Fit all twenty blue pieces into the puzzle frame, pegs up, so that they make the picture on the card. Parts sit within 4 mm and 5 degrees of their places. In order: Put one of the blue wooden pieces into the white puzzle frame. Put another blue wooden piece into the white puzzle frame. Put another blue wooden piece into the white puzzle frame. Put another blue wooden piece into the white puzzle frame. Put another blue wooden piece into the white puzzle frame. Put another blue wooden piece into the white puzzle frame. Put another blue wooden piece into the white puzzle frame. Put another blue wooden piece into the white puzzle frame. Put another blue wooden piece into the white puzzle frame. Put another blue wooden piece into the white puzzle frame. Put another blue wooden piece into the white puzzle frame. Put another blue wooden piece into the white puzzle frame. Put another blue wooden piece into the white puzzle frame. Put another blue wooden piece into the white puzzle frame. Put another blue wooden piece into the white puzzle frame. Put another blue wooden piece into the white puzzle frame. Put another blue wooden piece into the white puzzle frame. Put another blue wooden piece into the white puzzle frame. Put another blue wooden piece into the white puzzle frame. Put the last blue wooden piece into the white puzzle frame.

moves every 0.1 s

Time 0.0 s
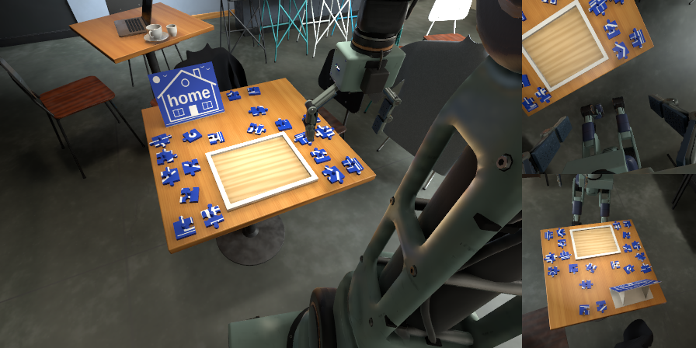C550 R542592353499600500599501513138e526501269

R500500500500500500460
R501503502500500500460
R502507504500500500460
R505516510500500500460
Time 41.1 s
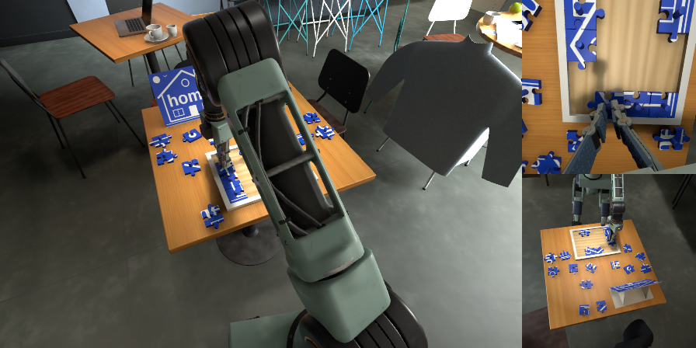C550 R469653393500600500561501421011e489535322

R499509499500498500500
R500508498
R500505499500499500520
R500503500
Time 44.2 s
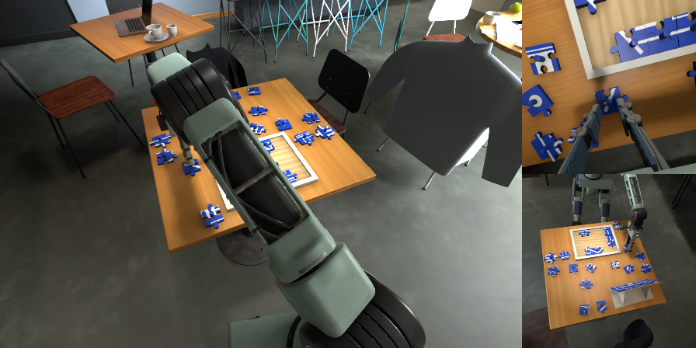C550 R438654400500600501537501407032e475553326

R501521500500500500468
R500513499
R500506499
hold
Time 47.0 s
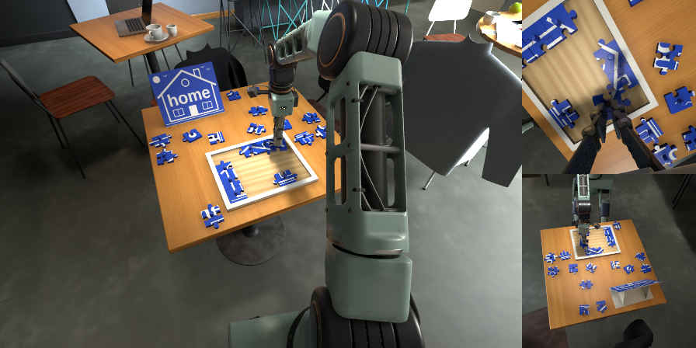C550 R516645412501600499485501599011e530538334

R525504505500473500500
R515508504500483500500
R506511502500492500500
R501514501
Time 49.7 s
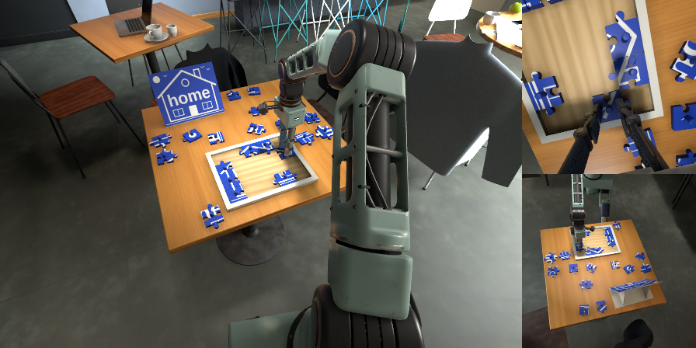C550 R521656414500600499463501593031e536545337

R496477497
R492475491500502500500
R484481483500504500500
R476489474500506500500
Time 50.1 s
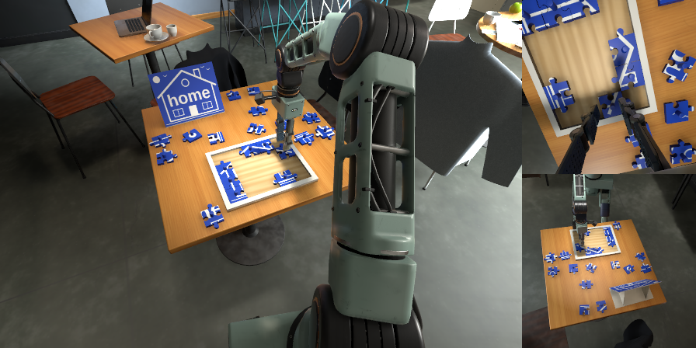C550 R517646410500600500466500594040e534537333

R469496465499508500500
R465497458499509500500
R463499456500509500500
R461501456500510500500
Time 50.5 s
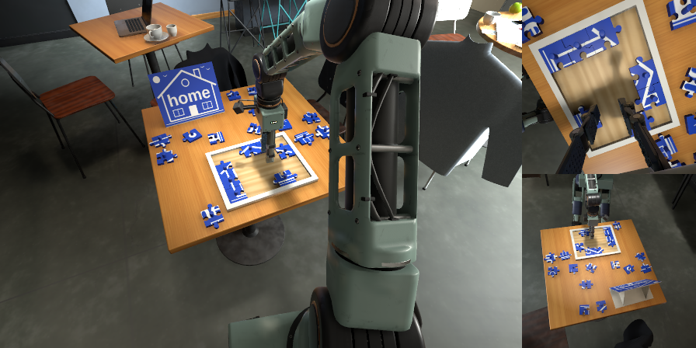C550 R502645393500600500478500598040e527526324

R461501457499510500500
R460501457499510500500
R461499457499510500500
R461499457499510500500
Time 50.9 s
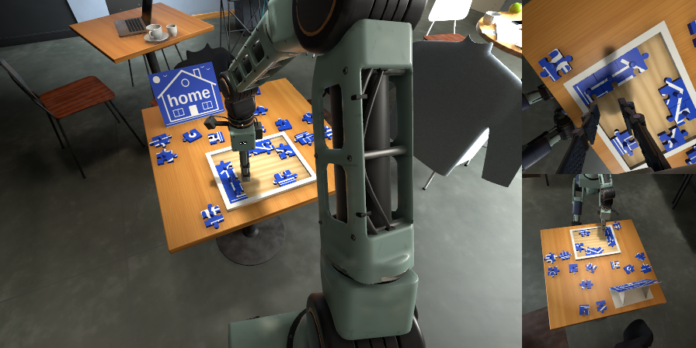C550 R485645375501600500493500600040e517519315

R461500457499510501500
R462501458499509501500
R466500461499509500500
R471500467499507500500
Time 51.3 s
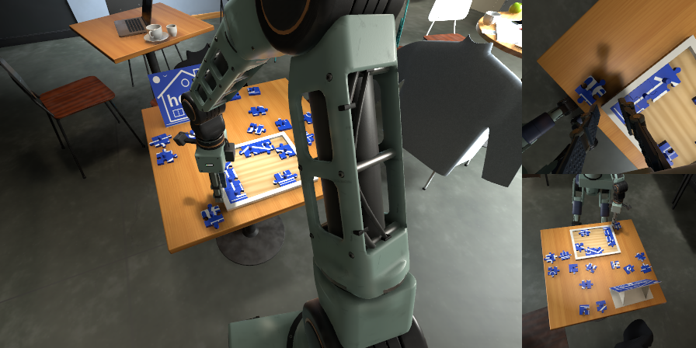C550 R468645358500600500508500600040e509516308

R480504476499505500500
R487507484500504500500
R494505492
hold
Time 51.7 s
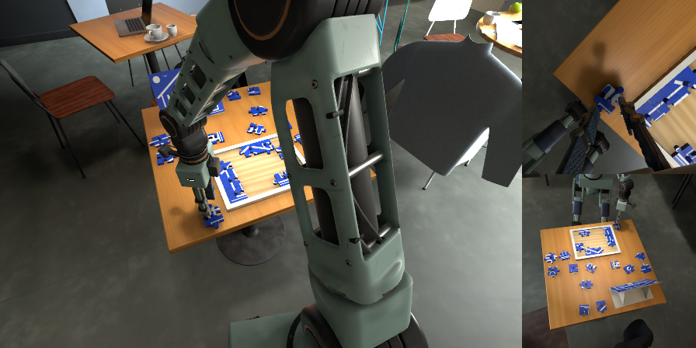C550 R462647350501600500514500599040e505515305

R501500501
hold
hold
hold
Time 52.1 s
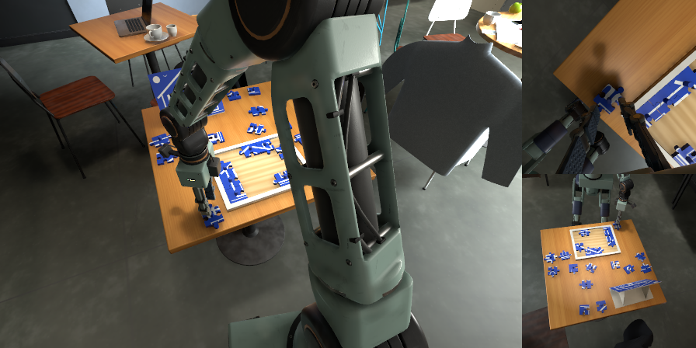C550 R462647350500600500514500599040e505515306

R500512500499500500496
R500524500499500500492
R501527500
R501521500501500501466
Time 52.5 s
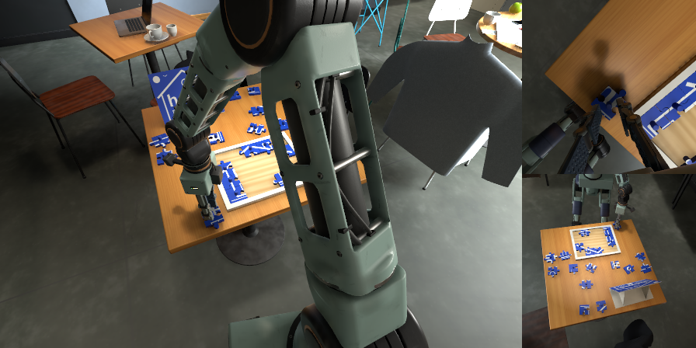C550 R462656350500600499514501599030e503519310

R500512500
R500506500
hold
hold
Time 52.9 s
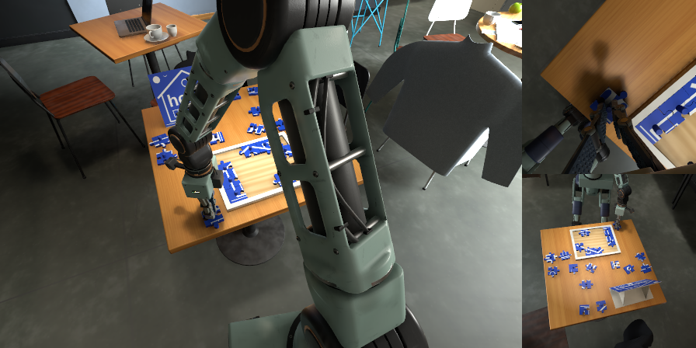C550 R462658350500600499514501599011e502520312

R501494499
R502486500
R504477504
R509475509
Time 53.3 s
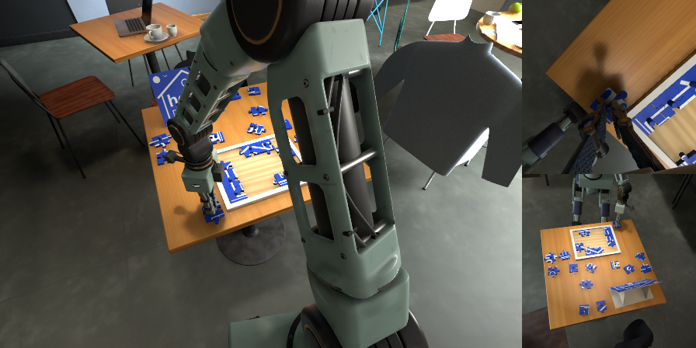C550 R463651351500600500514500599012e504517309

R518479517
R528486524499501500500
R538493535
R546498543500501500500
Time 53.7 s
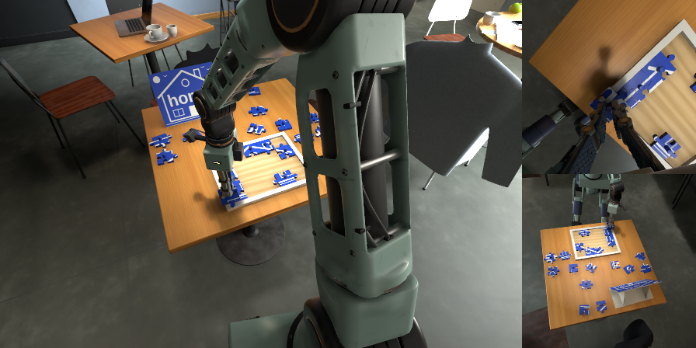C550 R477646363499600499515501599012e512516309

R548501545500501499500
R547501546501502499500
R548501546
R546501543
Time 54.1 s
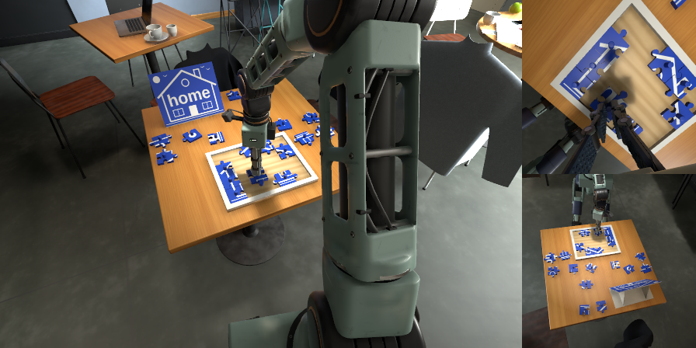C550 R498646382500600499516501599011e521521317

R542500539501501500500
R536500533
R526502524
R517506516
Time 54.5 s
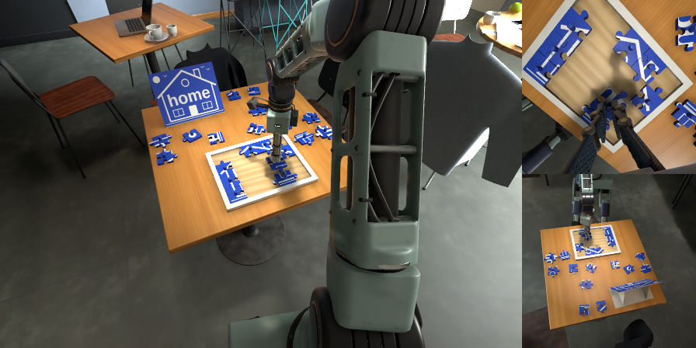C550 R512647395499600499517501598011e528527324

R508510508500501499500
R502512502
R499511500
R499508499
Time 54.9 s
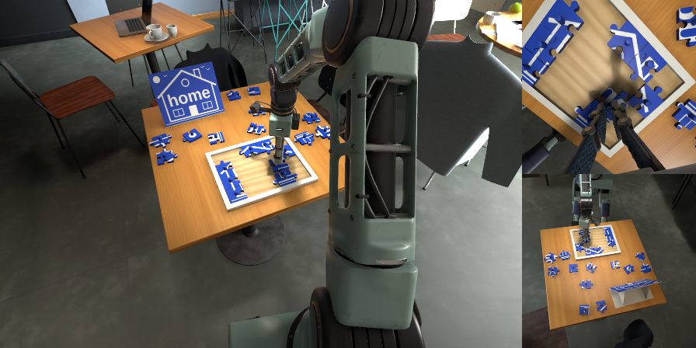C550 R514652396500600499518501598011e529530327

hold
R500501500
R500500500
hold
R500500500500499500500
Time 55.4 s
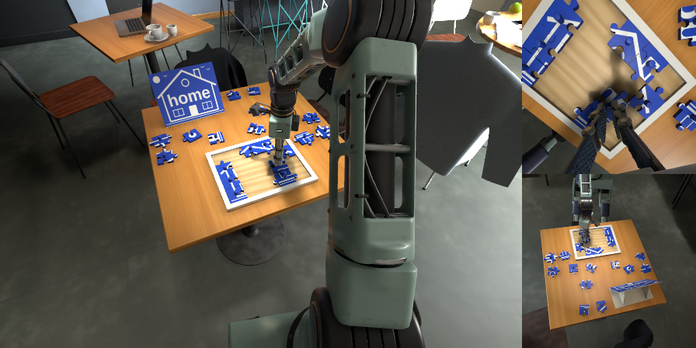C550 R514652396500600499518501598011e529530327

R499498500500497500500
R499496500500495499500
R499498500500496499500
R499501500
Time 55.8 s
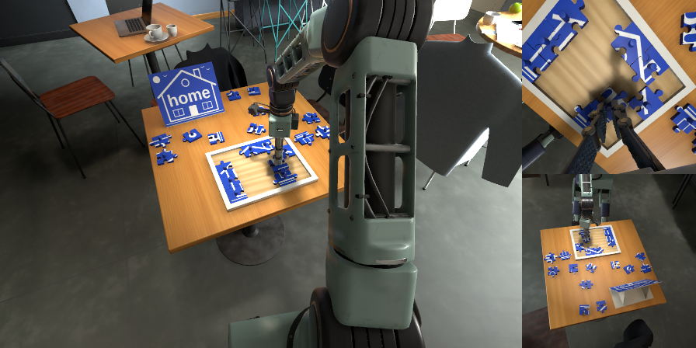C550 R513652396501600499513501599011e529530327

R500505500
R500508499
R500508499
R500506500500500500520
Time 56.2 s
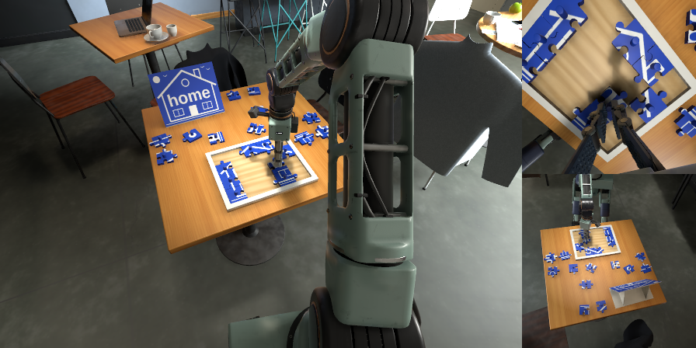C550 R513654396501600499513501599011e529531328

R500506500
R500508501
R500506500
hold
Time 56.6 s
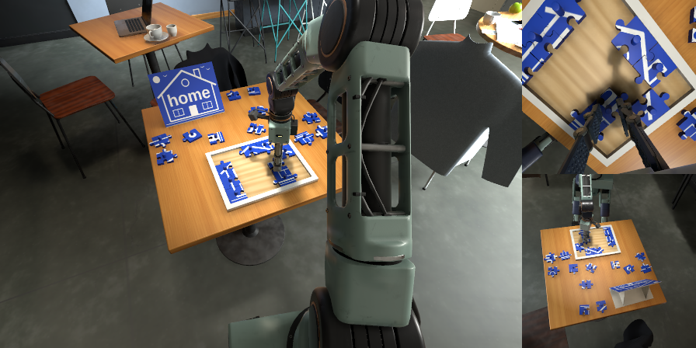C550 R513657396501600499513501599031e528532329

hold
R500492500
R501482499
R500474499
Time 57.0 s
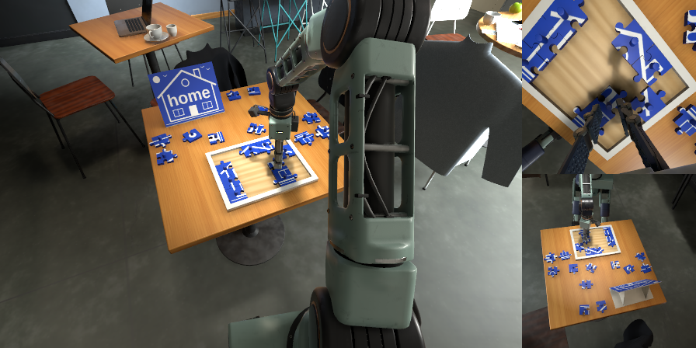C550 R514652395501600499513501599031e529530328

R499472499
R499477500
R500482501
R501490501
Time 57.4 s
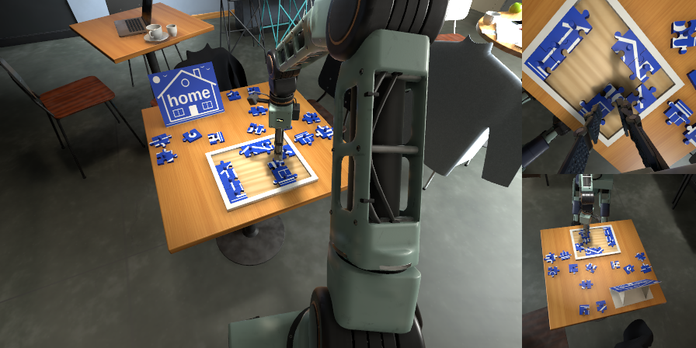C550 R513642396501600499513501599031e529526323

hold
hold
hold
B503499502
B511497506
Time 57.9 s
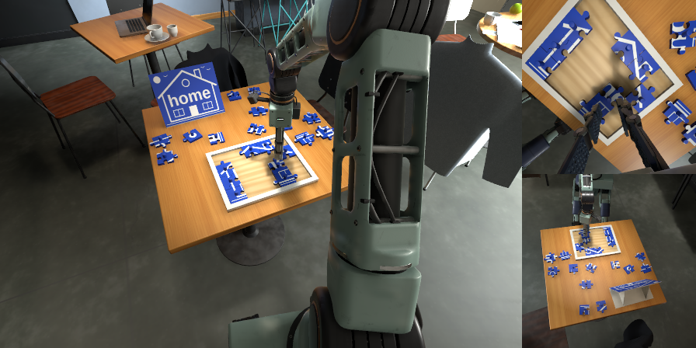C550 R513642396501600499513501599031e529526323

B522493513
B534489519
B544486525
B553484530
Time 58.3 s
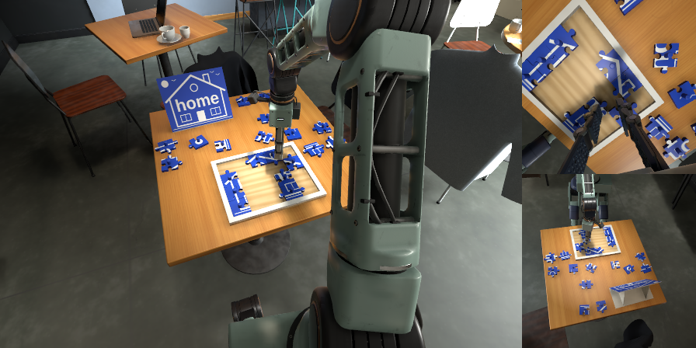C550 R513642395501600499513501599031e529526320

B558483533
B561483535
B561483535
B560483534
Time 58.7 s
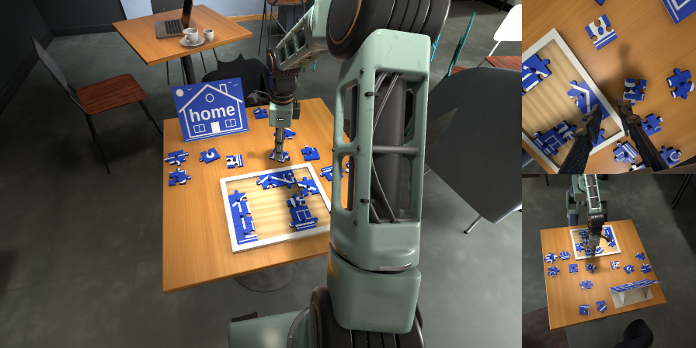C550 R513642395501600499513501599031e529526320

B556483532
B550485529
B542487524
B531491518
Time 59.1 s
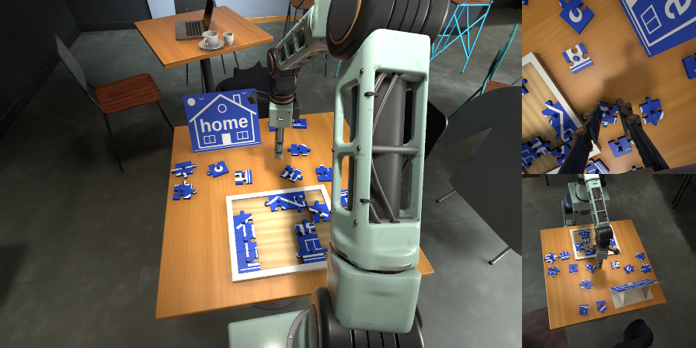C550 R513642395501600499513501599031e529526321

B519494511
B507498504
hold
hold
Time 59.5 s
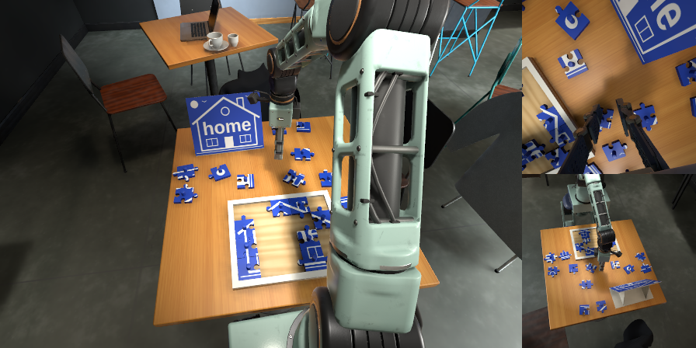C550 R513642395501600499513501599031e529526323

hold
hold
R500501505500502501509
R501501512500504503500
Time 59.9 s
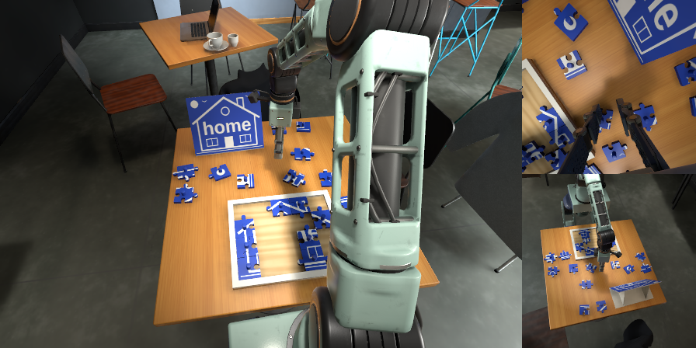C550 R513643397500600499515501599036e529526324

R503503525501507506500
R504503538502510509500
R504505549503514511500
R505505559504517513500
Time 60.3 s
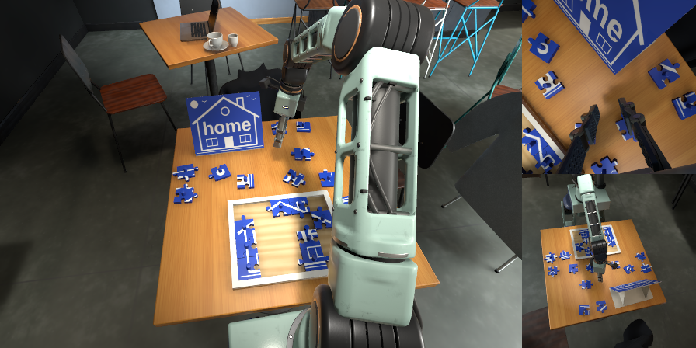C550 R516644414487599503531501595040e534536331

R506505562505518514500
R508505562507518514500
R506505555508516512500
R505505547507515510500
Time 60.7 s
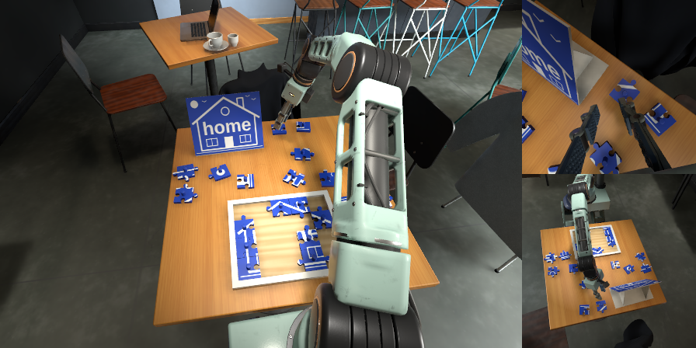C550 R519646439471594516554502584040e540554342

R502503534506511507500
R501501523505507505500
R500500512
hold
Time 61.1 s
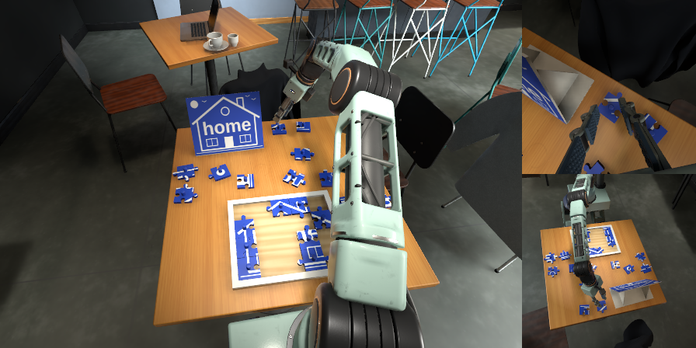C550 R520647447467592523561501580040e541563345

hold
hold
R500511500500501500496
R499523500500501500492
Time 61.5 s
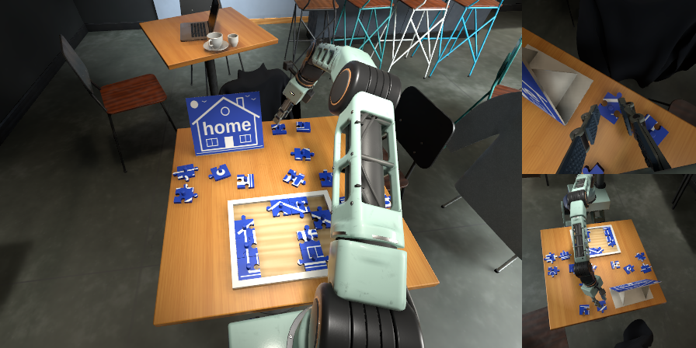C550 R520650447467591524561501579035e541563345

R499526500500500500500
R499520500500500500468
R500512500
R500506500
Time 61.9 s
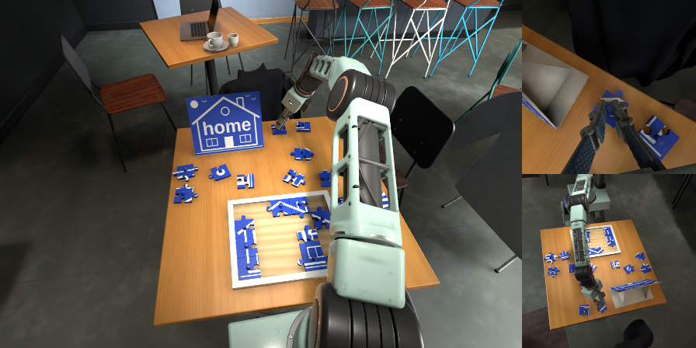C550 R519658447467591524561501579012e541567346

hold
hold
hold
R500494499
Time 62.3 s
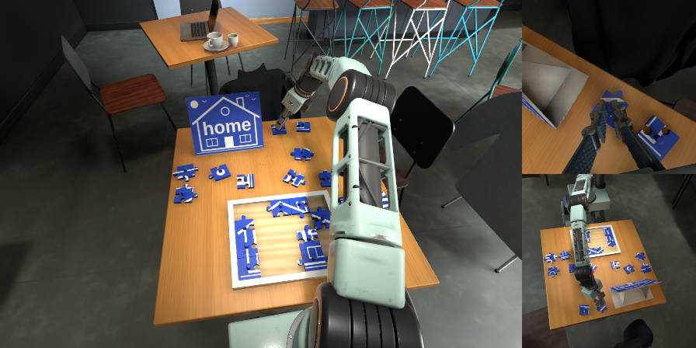C550 R520658447467591524561501579011e542567346

R500486498
R501476495500504500500
R502474490500509500500
R502480480500517500500
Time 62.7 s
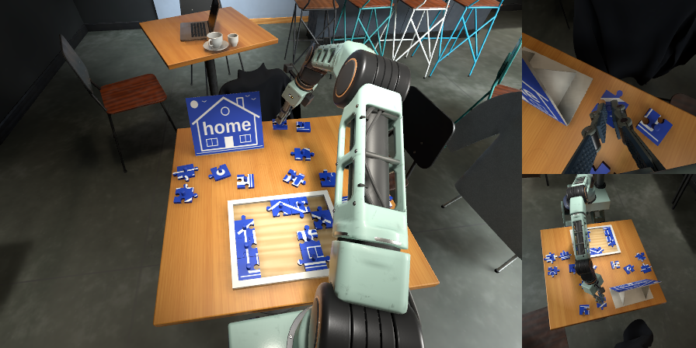C550 R520648444470591528569501572011e542558343

R501488469500525500500
R499495460499533499500
R498498453498539499500
R497500451499541500500
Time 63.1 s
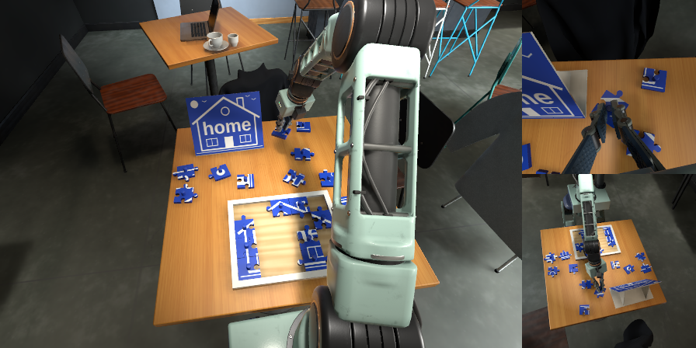C550 R519646426488591539596501528011e532533330

R497500453499541500500
R496500456498541499500e435481471
R493501457498541499500e435489472
R492502456499541499500e437496473
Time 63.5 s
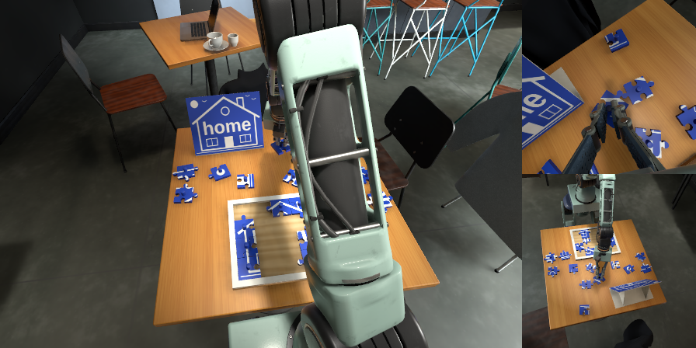C550 R516646407511591539595502468011e507523317

R492502457499540499500e439503474
R491502457499541498500e440510474
R488501455499544498500e443515474
R487501453499545498500e449518476
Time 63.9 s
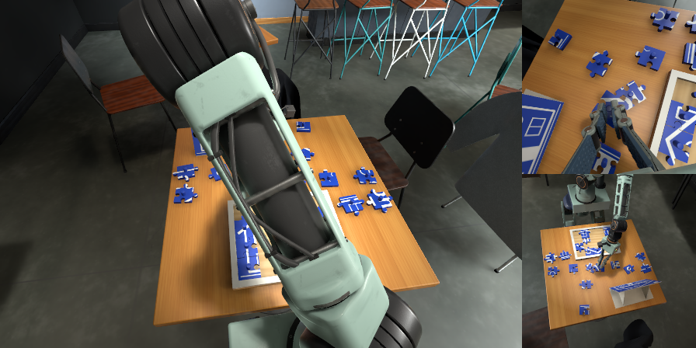C550 R512646388532591525558502418011e483525306

R485501452498546499500
R484501452498547499500
R483501454499547499500
R482502456499546499500
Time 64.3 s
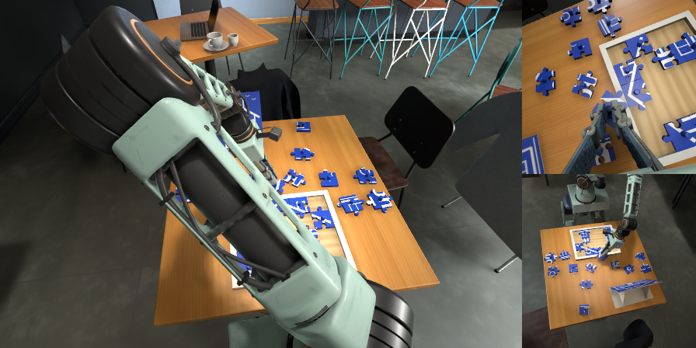C550 R504646368540592499491502400011e469531298

R482501460498542500500
R484501465498535500500
R488501473498526500500
R491503482499518500500
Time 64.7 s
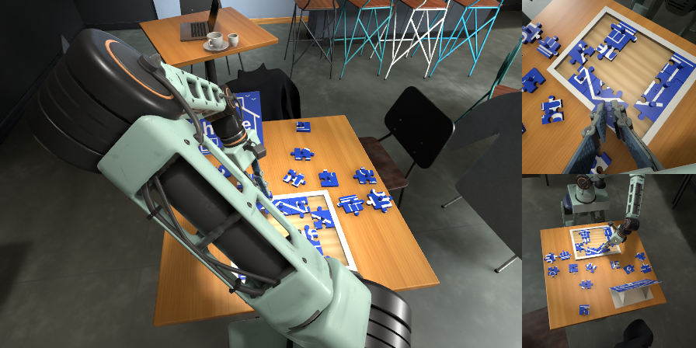C550 R498647355535592480447501415011e464534297

R496507491499510500500
R499512497
R499511500
R499508500
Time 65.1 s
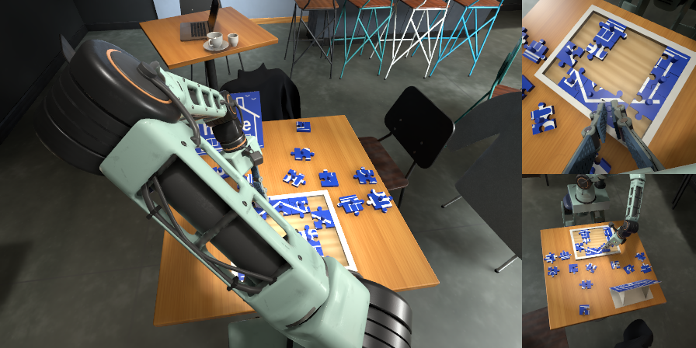C550 R497651354534591477442501418011e463537298

hold
hold
R500500500
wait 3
R500501500
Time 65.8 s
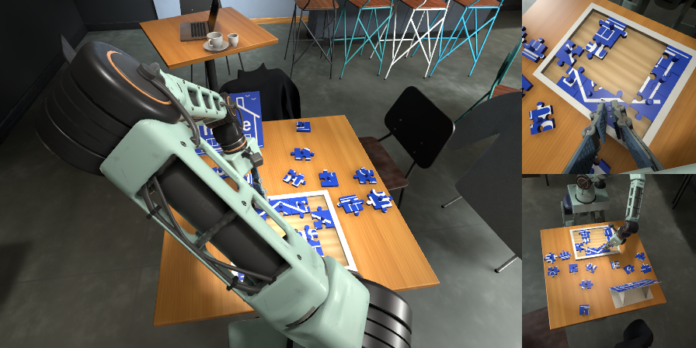C550 R497652354534591477442501418011e463537299

R500505500
R500509500500501500500
R500508500
R500505500500500500520
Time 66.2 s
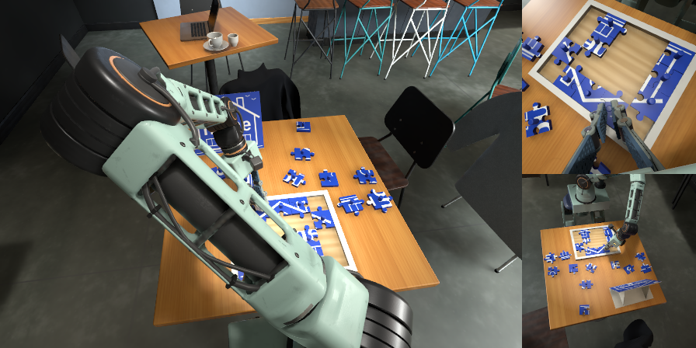C550 R497655354533591477442501419011e462539300

R499505500
R499506500
hold
R500501500
hold
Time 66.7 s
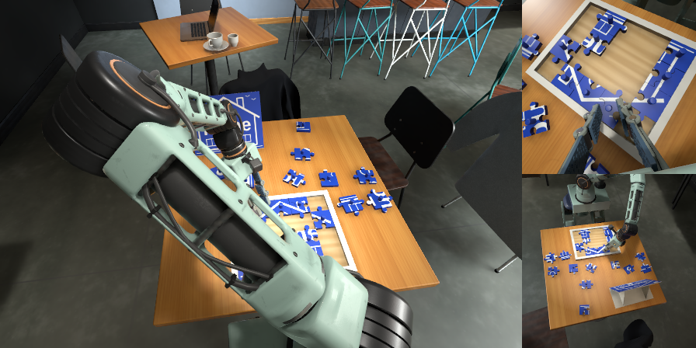C550 R497656354534591477442501419031e462540301

hold
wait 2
R500493500
R499485501500500500509
R497478504501497501500
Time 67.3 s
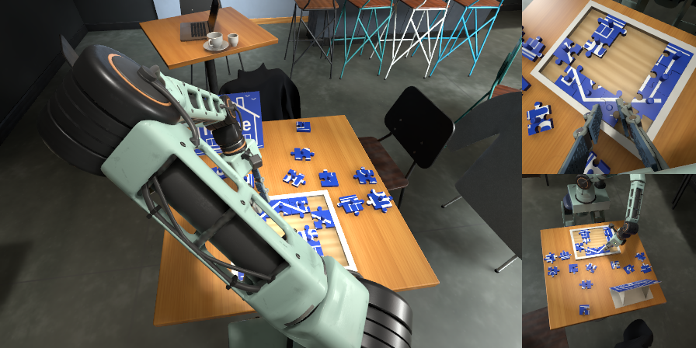C550 R497652354534591477442501418033e462538299

R493475509502492503500
R486483516502483505500
R477493525503474507500
R468499534503466510500
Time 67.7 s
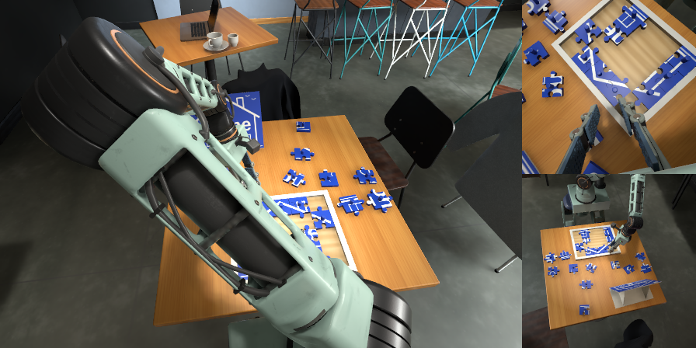C550 R489646363530595491469501405040e466532296

R463499541502460513500
R461498546500457515500
R462498546499457515500
R466499542497462513500
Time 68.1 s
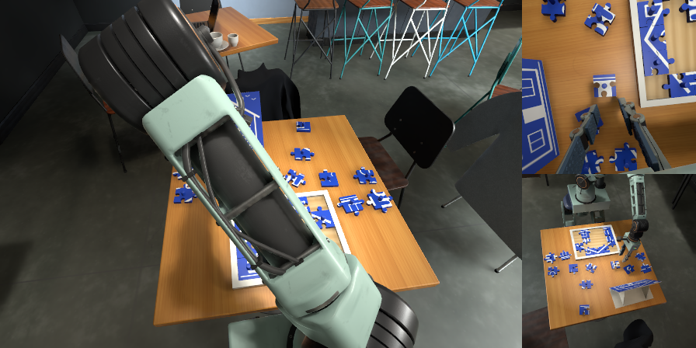C550 R473645382511599503531500405040e474530304

R470500537496467511500
R477504528497476509500
R485506518498484506500
R492504508499492503500
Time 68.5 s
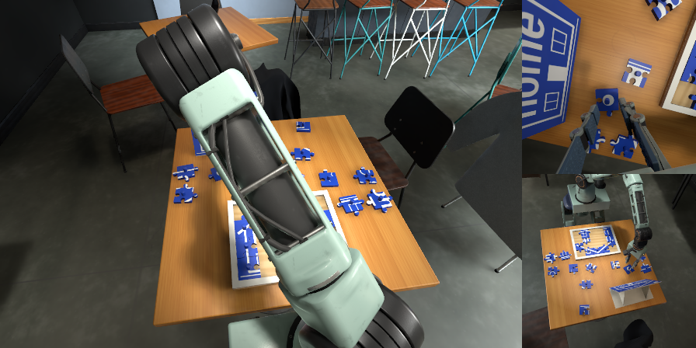C550 R465647392500600501560500420040e480535316

R497502503
R500500500500500501500
hold
hold
